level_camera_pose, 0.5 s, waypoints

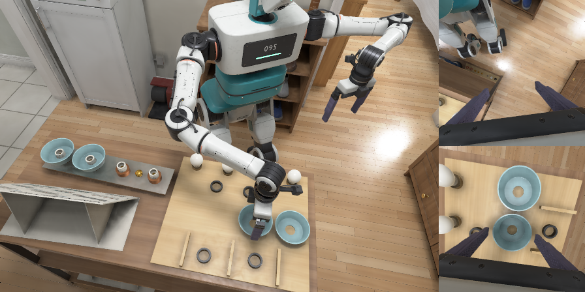R 151 868 370, 0 100 0, -17 0 -98, 128. L 498 772 760, 0 100 0, 93 0 37, 128. Base. Camera 935, 3 79 61, 100 -3 0
R538717342500600500483500402128 L625693440500600500593500537128 B500500500

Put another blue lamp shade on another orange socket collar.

R538724342500600500483500402088
